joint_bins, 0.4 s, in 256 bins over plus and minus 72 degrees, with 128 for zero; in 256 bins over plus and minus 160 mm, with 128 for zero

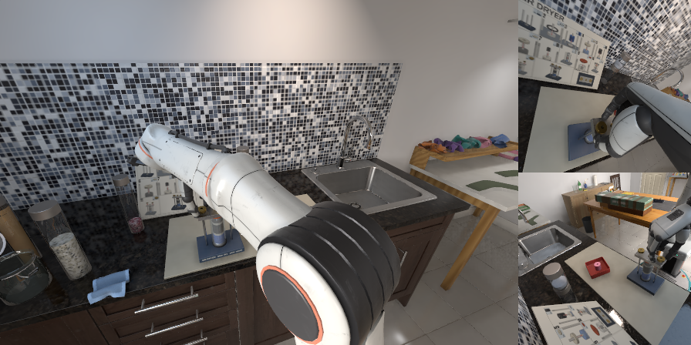R joints -28 10 85 -57 81 44, 632 191 194, -1 -1 -100, 86 -52 0, 21, tips 21 37 176, 22 97 178, 9 62 105, -14 57 93, -30 56 85. Torso joints 430. Camera 30 136 618, 86 -20 -46, -23 -97 0

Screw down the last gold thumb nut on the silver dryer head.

142 118 140 176 90 64 40 128 128 128 128 128 128 128 128 128 128 128 128 128 128 128 128
